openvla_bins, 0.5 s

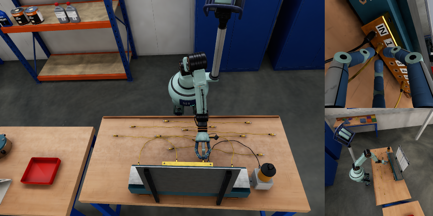R 247 296 1319, -1 98 -18, -92 -8 -39, 18, tips 0 -17 147, 15 8 146, -15 9 147. Base. Camera 1310, -10 -62 -78

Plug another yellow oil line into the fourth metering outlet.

124 100 129 127 105 101 36 128 127 128 129 129 128 128 128 128 128 128 128
